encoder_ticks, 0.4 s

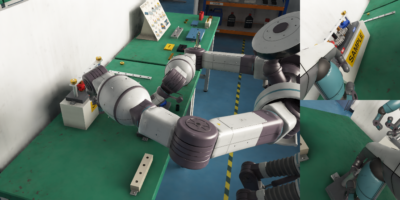R joints 118 15 -79 112 50 -81 62, 654 224 50, 5 5 -100, 83 55 7, 5, tips 24 38 133, 27 71 135, 9 56 79. L joints -29 124 70 88 116 -52 -20, 848 298 154, 5 -4 -100, -70 71 -7, 16, tips 24 -33 133, 26 -84 135, 9 -54 93. Torso joints 280. Base. Camera 265 1194 877, 30 -78 -55, -93 -36 0
3392,2222,1152,3325,2620,1129,2754,5,24,38,133,27,71,135,9,56,79,1720,3454,2840,3052,3371,1454,1816,16,24,-33,133,26,-84,135,9,-54,93,280,0,0,2048

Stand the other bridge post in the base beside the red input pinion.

3391,2222,1151,3325,2619,1130,2755,5,24,37,133,27,72,135,9,56,79,1720,3454,2840,3052,3371,1454,1816,16,24,-33,133,26,-84,135,9,-54,92,280,0,0,2048
